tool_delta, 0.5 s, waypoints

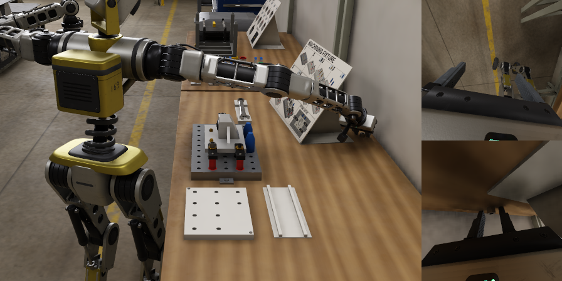R 543 672 1589, 42 67 61, -82 0 57, 31. L -512 508 1849, 0 100 0, 94 0 -35, 110. Base. Camera 690, 1 41 91, 100 -2 0

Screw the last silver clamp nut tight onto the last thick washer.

R500500500500500500469 L500500500 B500500500
